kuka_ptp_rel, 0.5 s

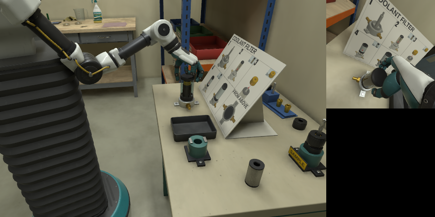R joints 26 -8 88 -26 -81 29, 561 -228 129, 1 2 -100, 86 -51 0, 67, tips 15 6 124, 23 88 125, 6 87 126, -10 41 66, -22 39 59. Torso joints 461. Base. Camera 110 -951 491, 36 78 -52, 90 -43 -2

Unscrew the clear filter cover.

PTP_REL {A1 15.38, A2 -2.33, A3 -29.74, A4 -14.51, A5 -20.63, A6 57.76}
GRIP(66.4)
